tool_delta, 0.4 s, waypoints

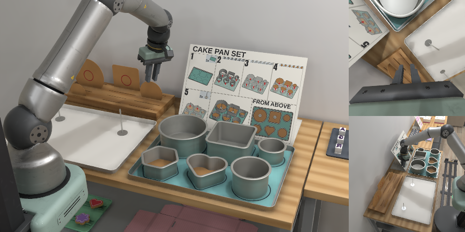R -105 715 1552, -20 97 11, -82 -10 -57, 18. Base. Camera 1736, -2 49 87, 100 3 0

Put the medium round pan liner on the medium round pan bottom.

R419455516504522449500 B500500500
